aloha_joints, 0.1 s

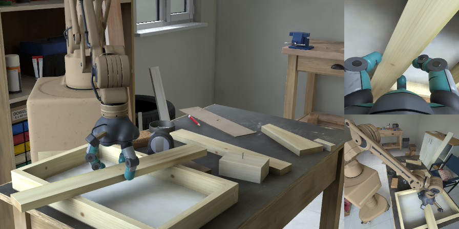R joints 84 58 122 0 90 156, 99 -691 71, 0 0 -100, -49 87 0, 61, tips 0 -53 120, 30 17 117, -30 17 117. Torso joints 230. Camera 61 -1706 499, 16 94 -29, 99 -16 0
[1.472, 1.017, 2.132, 0.002, 1.570, 2.730, 0.46, 0.000, -0.053, 0.120, 0.030, 0.017, 0.117, -0.030, 0.017, 0.117, 0.230]

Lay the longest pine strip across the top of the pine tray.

[1.472, 1.019, 2.130, 0.001, 1.573, 2.730, 0.47, 0.000, -0.054, 0.120, 0.031, 0.017, 0.117, -0.031, 0.017, 0.117, 0.230]
